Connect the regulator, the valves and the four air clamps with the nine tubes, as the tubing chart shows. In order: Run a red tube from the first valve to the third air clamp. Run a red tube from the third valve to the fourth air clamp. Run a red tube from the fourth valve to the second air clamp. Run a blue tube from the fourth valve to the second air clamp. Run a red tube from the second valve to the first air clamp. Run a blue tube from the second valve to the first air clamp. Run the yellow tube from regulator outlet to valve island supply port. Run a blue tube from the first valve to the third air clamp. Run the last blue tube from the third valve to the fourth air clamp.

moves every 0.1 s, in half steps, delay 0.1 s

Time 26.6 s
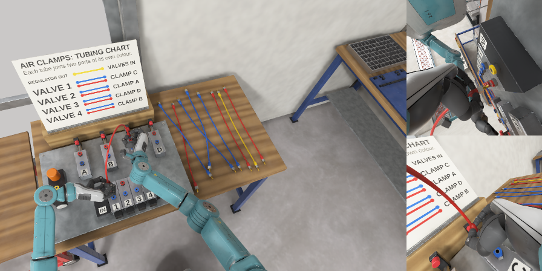C559 R453756398428541556561500579002t518535606i519558608m506545563e532742311 L445755345546541579414500550001t519465606i518442607m506455563e414746254

Rt500507498i501491494
hold
Rt501507497
R502498501
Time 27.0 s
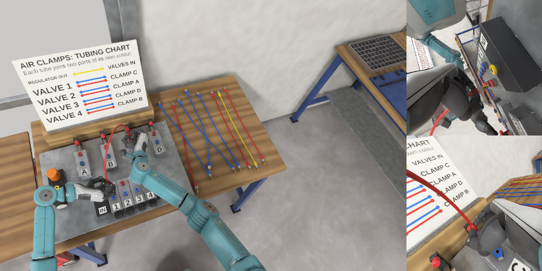C559 R453756398428541556561500579002t517535606i518558608m506545562e532742311 L445755345546541579414500550001t519465606i518443607m506455563e414746254

hold
hold
hold
R500504500504500505500 L500502500
R502508501509500509500 L500506500497500501500
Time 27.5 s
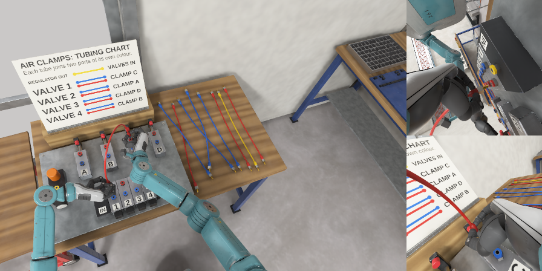C559 R454755398428540556561500579002t517535606i518558608m506545562e533743311 L445755345546541579414500550001t519465606i518443607m506455563e414746254

R504510502511500513500 L502508501496500503500
R503508499511500513500 L502506501496500503500
R501510498 L502508501
R500512500 L500512500
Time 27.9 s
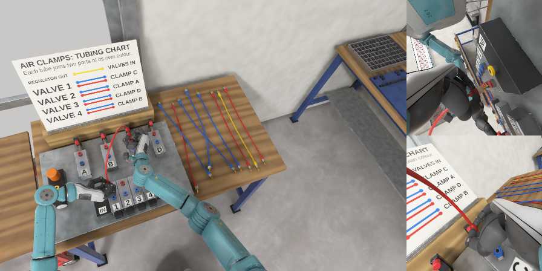C559 R454757398425530559561499579002t517535606i518558608m506545562e534746310 L445756345545543578414500550001t519465606i518443607m506455563e414746254

R500514500 L500514500
R500512500 L501512498
R500508500t501508497i502490493m500500501
Rt501510496i502488492 L500506500t501490495i502510494
